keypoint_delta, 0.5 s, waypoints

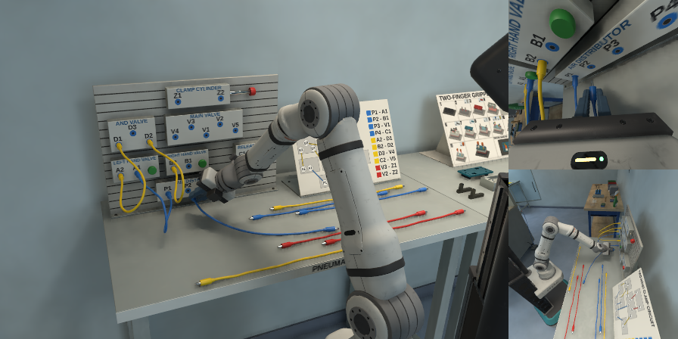R -177 539 1139, -73 56 40, 68 68 28, 12. Base. Camera 606, 0 37 93, 100 0 0

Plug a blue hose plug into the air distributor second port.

R489500525509509503493493496 B500500500
